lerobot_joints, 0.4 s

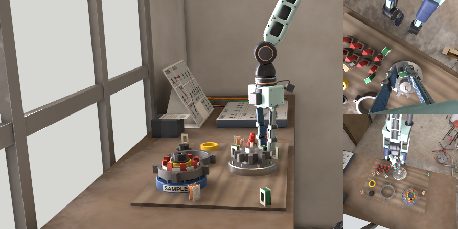R joints -35 28 -16 127 16 26 141, 383 136 79, 0 0 -100, -71 70 -1, 28. Torso joints 380. Base. Camera 272 1652 495, 26 -95 -20, -97 -25 -6
{"j1.pos": -35.1, "j2.pos": 28.0, "j3.pos": -15.7, "j4.pos": 127.2, "j5.pos": 15.9, "j6.pos": 26.4, "j7.pos": 141.2, "grip.pos": 20, "t1.pos": 380.3, "forward.pos": 0.0, "left.pos": 0.0, "turn_left.pos": 0.0}

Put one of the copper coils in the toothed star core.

{"j1.pos": -31.3, "j2.pos": 24.9, "j3.pos": -16.1, "j4.pos": 126.3, "j5.pos": 13.1, "j6.pos": 30.2, "j7.pos": 133.7, "grip.pos": 20, "t1.pos": 380.3, "forward.pos": -0.1, "left.pos": -0.1, "turn_left.pos": 0.0}
